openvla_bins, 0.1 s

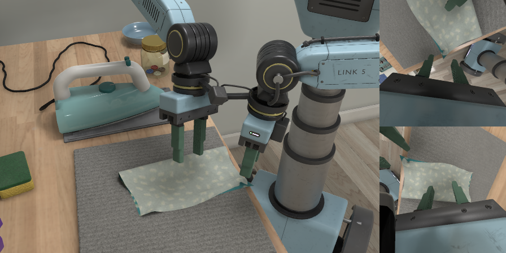R -2 49 779, -3 94 33, -70 22 -68, 44. L 116 69 778, -13 80 59, 39 -51 77, 44. Camera 618, 0 -78 -63

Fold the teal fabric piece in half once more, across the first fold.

136 122 136 125 146 129 103 128 128 129 126 146 140 101
